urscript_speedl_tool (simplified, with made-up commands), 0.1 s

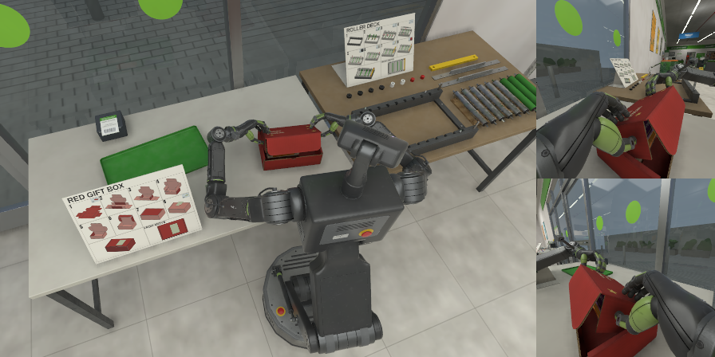R 243 1179 1041, -70 64 -31, -66 -42 62, 37, tips 16 27 123, 21 78 126, 4 79 125, -12 79 122, -28 81 109. L 8 1171 1000, 73 68 -4, -41 39 -83, 37, tips 13 -22 124, 21 -74 125, 4 -74 125, -13 -74 122, -28 -72 109. Base. Camera 1319, 2 83 55, 100 -2 0

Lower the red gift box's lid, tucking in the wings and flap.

right: speedl(in_tool([0.007, 0.000, 0.002, 0.00, 0.00, 0.00]), a=5)
right: rq_move(168)
right: set_thumb([0.000, 0.000, 0.000])
right: set_index([0.000, 0.000, 0.000])
right: set_middle([0.000, 0.000, 0.000])
right: set_ring([0.000, 0.000, 0.000])
right: set_little([0.000, 0.000, 0.000])
left: speedl(in_tool([0.095, 0.048, -0.017, -0.08, -0.78, -0.67]), a=5)
left: rq_move(88)
left: set_thumb([-0.001, 0.019, 0.000])
left: set_index([0.000, 0.000, 0.000])
left: set_middle([0.001, -0.015, 0.002])
left: set_ring([0.000, -0.011, 0.000])
left: set_little([-0.003, -0.029, 0.000])
set_base([0.000, 0.000, 0.00])
